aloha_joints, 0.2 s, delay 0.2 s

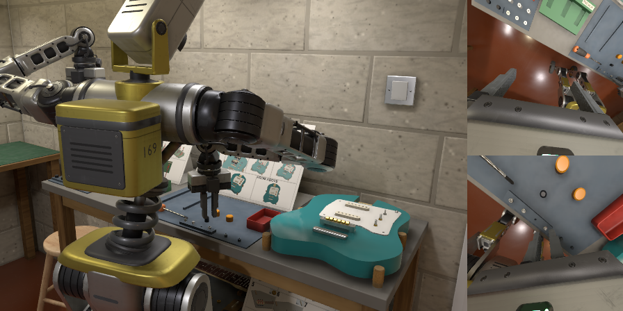R joints 64 28 -91 129 -116 95 59, 261 -59 58, 0 0 -100, 66 -75 0, 17. L joints 128 84 -97 118 -70 115 -141, 305 371 322, 0 0 -100, 0 -100 0, 110. Torso joints 472. Base. Camera -687 -487 503, 90 34 -26, 36 -93 1
[2.237, 1.465, -1.686, 2.064, -1.228, 2.013, -2.469, 1.00, 1.120, 0.492, -1.582, 2.257, -2.021, 1.651, 1.034, 0.15, 0.472, 0.000, 0.000, 0.000]

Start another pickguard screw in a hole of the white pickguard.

[2.237, 1.465, -1.686, 2.064, -1.228, 2.013, -2.469, 1.00, 1.103, 0.496, -1.599, 2.243, -2.050, 1.633, 1.026, 0.15, 0.472, 0.000, 0.000, 0.000]
